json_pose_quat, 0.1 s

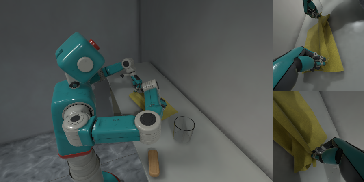R 406 -24 44, -20 -4 -98, 96 19 -20, 0, tips 10 25 83, 13 32 83, 4 32 83, -8 29 81, -18 30 72. L 365 182 45, -20 -4 -98, -65 75 10, 0, tips 10 -28 83, 17 -32 83, 3 -33 83, -8 -28 80, -18 -30 72. Camera 136 -535 546, 26 79 -56, 94 -33 -3
{"right": {"position": [0.406, -0.024, 0.044], "rotation": [0.065, -0.631, -0.769, 0.078], "gripper": 0.000, "thumb": [0.010, 0.025, 0.083], "index": [0.013, 0.032, 0.083], "middle": [0.004, 0.032, 0.083], "ring": [-0.008, 0.029, 0.081], "little": [-0.018, 0.030, 0.072]}, "left": {"position": [0.365, 0.182, 0.045], "rotation": [0.100, 0.350, -0.931, -0.017], "gripper": 0.000, "thumb": [0.010, -0.028, 0.083], "index": [0.017, -0.032, 0.083], "middle": [0.003, -0.033, 0.083], "ring": [-0.008, -0.028, 0.080], "little": [-0.018, -0.030, 0.072]}}

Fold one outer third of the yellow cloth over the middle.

{"right": {"position": [0.421, -0.021, 0.026], "rotation": [0.081, -0.629, -0.767, 0.097], "thumb": [0.011, 0.042, 0.076], "index": [0.013, 0.022, 0.078], "middle": [0.003, 0.027, 0.080], "little": [-0.018, 0.031, 0.072]}, "left": {"position": [0.380, 0.186, 0.026], "rotation": [0.120, 0.349, -0.929, -0.019], "thumb": [0.012, -0.048, 0.075], "index": [0.013, -0.024, 0.079], "middle": [0.003, -0.029, 0.080]}}
